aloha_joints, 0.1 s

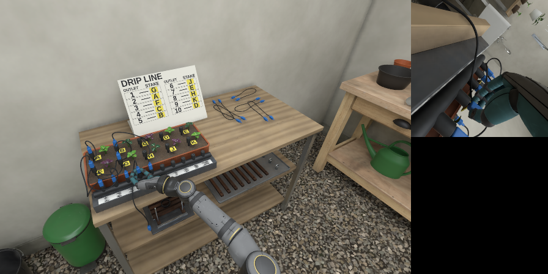R joints 36 98 100 58 -26 24 -165, 760 88 928, 99 14 -3, -14 99 -1, 7, tips 10 29 104, 18 49 105, 4 50 105. Torso joints 437. Base. Camera 153 84 1544, 71 -32 -63, -40 -91 0
[0.627, 1.709, 1.749, 1.019, -0.453, 0.426, -2.876, 0.09, 0.010, 0.029, 0.104, 0.018, 0.049, 0.105, 0.004, 0.050, 0.105, 0.437, 0.000, 0.000, 0.000]

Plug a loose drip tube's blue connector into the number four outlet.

[0.626, 1.723, 1.746, 1.015, -0.456, 0.429, -2.885, 0.00, 0.019, 0.050, 0.095, 0.017, 0.036, 0.100, 0.004, 0.042, 0.102, 0.437, 0.000, 0.000, 0.000]
